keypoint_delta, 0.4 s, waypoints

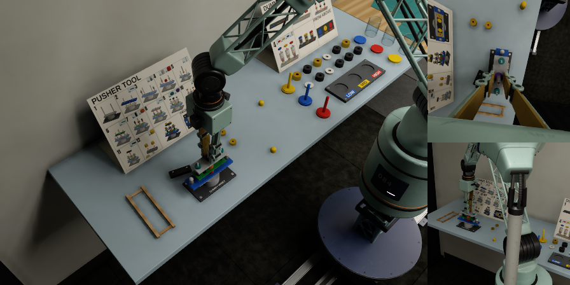R -17 1045 828, 0 100 0, 66 0 -75, 26. Base. Camera 1197, 0 77 64, 100 0 0

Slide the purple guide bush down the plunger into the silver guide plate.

R500503500517499480483499519
